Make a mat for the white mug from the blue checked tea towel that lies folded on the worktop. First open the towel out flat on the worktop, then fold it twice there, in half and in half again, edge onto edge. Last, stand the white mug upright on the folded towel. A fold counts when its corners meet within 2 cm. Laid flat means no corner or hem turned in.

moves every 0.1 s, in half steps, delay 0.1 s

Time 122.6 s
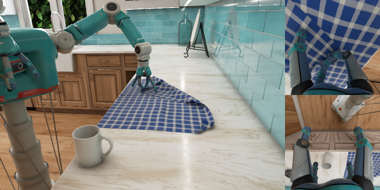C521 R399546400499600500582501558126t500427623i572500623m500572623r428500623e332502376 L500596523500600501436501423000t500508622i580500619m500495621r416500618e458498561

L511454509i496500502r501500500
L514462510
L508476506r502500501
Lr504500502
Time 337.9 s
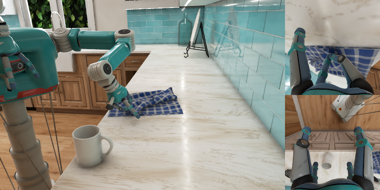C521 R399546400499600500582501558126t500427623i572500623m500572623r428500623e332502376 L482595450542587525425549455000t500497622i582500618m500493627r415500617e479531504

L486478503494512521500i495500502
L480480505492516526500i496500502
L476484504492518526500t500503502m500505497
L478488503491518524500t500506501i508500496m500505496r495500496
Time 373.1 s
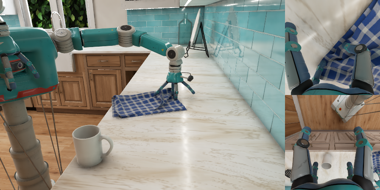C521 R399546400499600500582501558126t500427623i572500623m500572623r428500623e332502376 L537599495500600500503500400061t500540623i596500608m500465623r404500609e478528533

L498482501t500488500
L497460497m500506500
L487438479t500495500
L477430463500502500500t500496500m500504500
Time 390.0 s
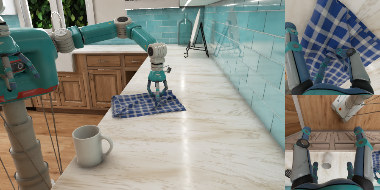C521 R399546400499600500582501558126t500427623i572500623m500572623r428500623e332502376 L515594488500600500600500497022t500518623i596500608m500482624r404500608e474517543

Lt500495500m500506499
Lt500495500m500506499
Lt500495500m500506500
Lt500495500m500505500
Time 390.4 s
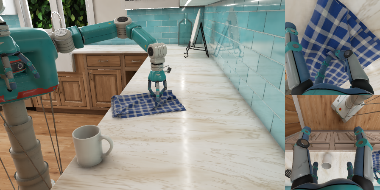C521 R399546400499600500582501558126t500427623i572500623m500572623r428500623e332502376 L515594488500600500600500497008t500511623i596500608m500490623r404500608e474517543

Lt500495500m500505500
Lt500495500m500507502
Lt500494500m500507502
Lt500493499m500509499
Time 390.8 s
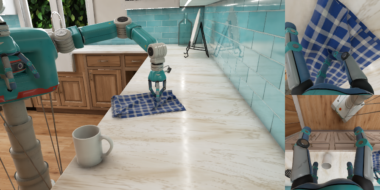C521 R399546400499600500582501558126t500427623i572500623m500572623r428500623e332502376 L515594488500600500600500497000t500506624i596500608m500493625r404500608e474517543

Lt500495498m500508497
Lt500487492i498500502m500523488r501500502
Lt500479485i495500504m500536476r503500503
Lt500473479i495500504m500542466r505500504
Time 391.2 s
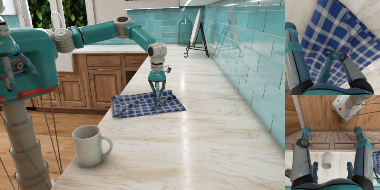C521 R399546400499600500582501558126t500427623i572500623m500572623r428500623e332502376 L515594488500600500600500497000t500505625i596500609m500496627r404500608e474517543

Lt500474480i495500504m500540467r505500504
Li495500504m500538468r505500504
Li495500504r505500504
Li494500504r506500504
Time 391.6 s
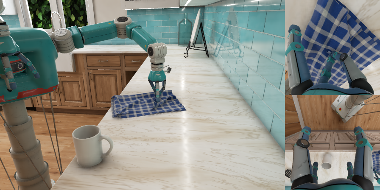C521 R399546400499600500582501558126t500427623i572500623m500572623r428500623e332502376 L515594488500600500600500497000t500505625i591500613m500499626r409500612e474517543

L500494500i494500504m500539468r506500504
L507478496500508500500i494500504m500539468r506500504
L515460488500518500500i494500503r506500503
L524456477500526500500r506500503
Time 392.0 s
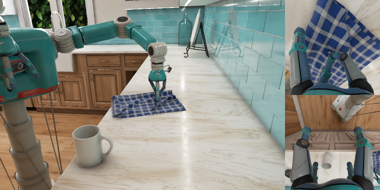C521 R399546400499600500582501558126t500427623i572500623m500572623r428500623e332502376 L516592488500600501600500495000t500506625i584500618m500499626r416500617e474517543

L530460471498532501500i497500502
L531470466498534501500i496500502r505500502
L532480464499534498500
L531488462499536498500i499500501
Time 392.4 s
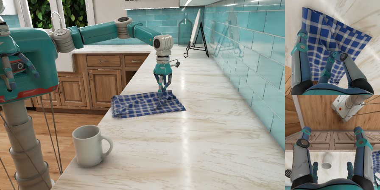C521 R399546400499600500582501558126t500427623i572500623m500572623r428500623e332502376 L522585482499600500596501473000t500506625i579500621m500499626r422500620e476518536

L531494462500536500500i499500500
L530500464500534500500
L529508467499532498500i500500499
L526514470499532498500i499500500
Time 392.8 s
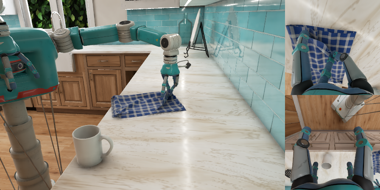C521 R399546400499600500582501558126t500427623i572500623m500572623r428500623e332502376 L529584473499600500585501448000t500506625i576500622m500499626r424500621e479522524

L523520473500530500500
L519524476500528500500
L518526477499526498500
L516522480499522498500
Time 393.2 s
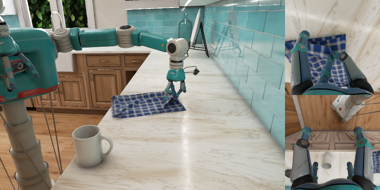C521 R399546400499600500582501558126t500427623i572500623m500572623r428500623e332502376 L535588467499600500571501430000t500506625i576500622m500499626r424500621e480527513

L512516485500518500500
L506508494
L502500499499502498500
hold
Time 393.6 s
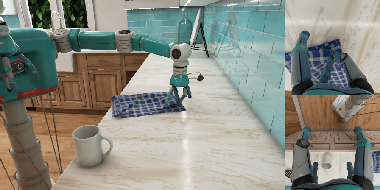C521 R399546400499600500582501558126t500427623i572500623m500572623r428500623e332502376 L538593463499600500561501421000t500506625i575500622m500499626r424500621e479531504

hold
hold
L506504498
L511508496
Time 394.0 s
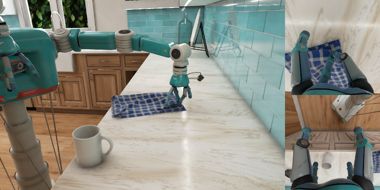C521 R399546400499600500582501558126t500427623i572500623m500572623r428500623e332502376 L538593463500600500561500421000t500506625i575500622m500499626r424500621e479531505

L511510496
L510510499
L506512500501502496500
L504512501t500473480m500538469
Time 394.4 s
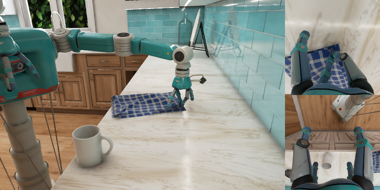C521 R399546400499600500582501558126t500427623i572500623m500572623r428500623e332502376 L540595463500600500562500421000t500506625i575500622m500499626r424500621e477534497

L503506503499500496500t500483488i505500498m500526481r495500498
Lt500502495i514500492m500504493r487500493
Lt500517499i516500491m500479499r484500490
Li514500491m500476498r486500491
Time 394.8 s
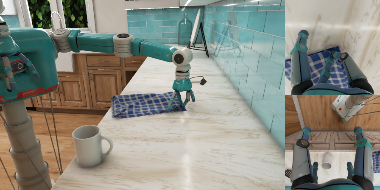C521 R399545400499600500582501558126t500427623i572500623m500572623r428500623e332502376 L541597463503600500561498421000t500507624i580500620m500499626r420500619e477535498

Lt500518500i510500492m500472497r489500492
Lt500508500m500486499
Lt500502500m500495500
L498494501i503500497
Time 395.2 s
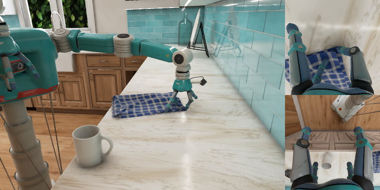C521 R399546400499600500582501558126t500427623i572500623m500572623r428500623e332502376 L541598462503600500561498421038t500526623i594500611m500475622r404500609e477535498

L499478503
L497460503500502500500t500496500i503500497m500503500
L491448510501508502500t500496499i503500498m500504499
L484446516501518502500t500490496i501500499m500513495r502500502
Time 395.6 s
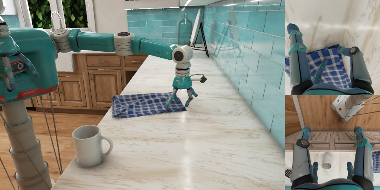C521 R399546400499600500582501558126t500427623i572500623m500572623r428500623e332502376 L541593462503600500560498420036t500524623i593500611m500475623r404500609e478532500

L475444521501526502500t500497499i503500498m500503499r501500500
L470444525501530502500t500494498i499500500m500507497r502500501
L469444526501532502500t500504502i501500499m500496503r499500499
L472448522499530503500i502500498r497500497
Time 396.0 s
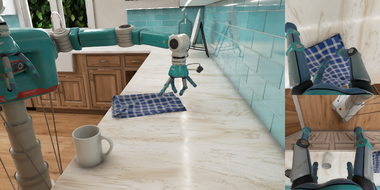C521 R399546400499600500582501558126t500427623i572500623m500572623r428500623e332502376 L536582467502600500545500411022t500517621i595500609m500482621r407500611e479525512

L479458518499524504500t500505502i503500497r497500497e494470532
L486472513501516502500i503500497r497500497e498478518
L492484507i503500497m500499500r498500498
L497494503501502502500r498500498
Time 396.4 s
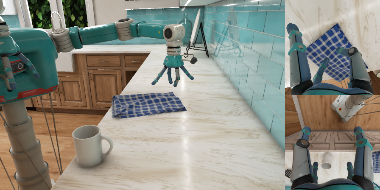C521 R399545400499600500582501558126t500427623i572500623m500572623r428500623e332502376 L532573470500600500528500404029t500521623i593500611m500479623r407500612e479518520

hold
L498498501r498500498
Lr498500498
Lt500495500i503500498m500504500r495500496
